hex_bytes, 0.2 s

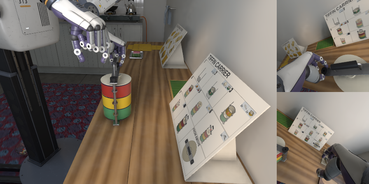R -115 140 449, 0 100 0, 99 0 -12, 25, tips 15 19 124, 15 75 125, 6 44 74, -10 40 66, -21 39 60. L -91 258 757, 0 100 0, -90 0 -43, 4, tips 2 -32 125, 29 -58 126, 7 -45 70, -10 -42 61, -21 -41 56. Base. Camera 473, 0 47 88, 100 -1 0

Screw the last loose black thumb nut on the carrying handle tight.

800800800800800800BD3800800800800800800800800800800800800800800800800800800800800800ED27ED82C8028197D7803800800800800800800800800800800800800
